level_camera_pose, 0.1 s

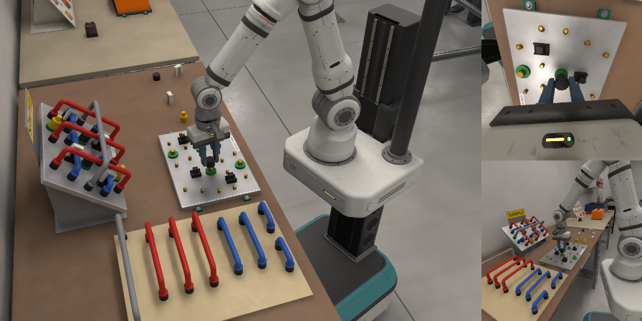R -90 920 1099, 0 100 0, -88 0 -47, 27. Base. Camera 978, 0 64 77, 100 0 0
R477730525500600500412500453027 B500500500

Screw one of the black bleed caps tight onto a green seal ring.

R477732525501600501412501453001
